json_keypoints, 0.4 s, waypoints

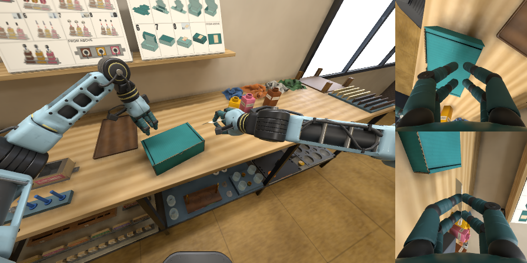R 538 -87 176, 75 39 -53, 46 25 85, 0, tips 18 -4 131, 19 7 131, -19 6 131, -19 -6 130. L 521 188 151, 1 -20 -98, 66 74 -14, 7, tips 19 11 131, 19 -13 131, -19 -13 131, -19 10 131. Base. Head 0 43. Camera 137 0 494, 73 0 -68, 0 -100 0
{"right": {"points": [447.6, -134.0, 238.9, 533.4, -89.3, 167.1, 542.6, -84.3, 184.1], "thumb": [18.3, -4.1, 130.8], "index": [18.6, 7.1, 130.8], "middle": [-18.6, 5.8, 130.7], "ring": [-18.6, -5.7, 130.0]}, "left": {"points": [520.7, 211.3, 268.8, 530.3, 197.9, 149.2, 512.2, 177.7, 153.1], "thumb": [18.6, 10.8, 131.2], "index": [18.6, -12.7, 131.1], "middle": [-18.6, -13.0, 131.2], "ring": [-18.6, 10.2, 131.5]}, "base": [0.0, 0.0, 0.000], "head": [-0.002, 0.750]}

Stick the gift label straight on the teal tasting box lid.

{"right": {"points": [429.9, 38.7, 240.7, 508.8, 88.0, 164.2, 518.4, 94.0, 180.6], "thumb": [18.3, 6.6, 125.5], "index": [18.6, -9.6, 122.1], "middle": [-18.6, -10.3, 122.1], "ring": [-18.6, 7.4, 123.2]}, "left": {"points": [548.1, 206.2, 276.0, 559.6, 212.9, 156.1, 540.1, 200.1, 155.8], "thumb": [18.6, 9.5, 131.2], "index": [18.6, -10.0, 131.1], "middle": [-18.6, -9.4, 131.2], "ring": [-18.6, 9.7, 130.8]}, "base": [-0.1, 0.0, 0.000]}
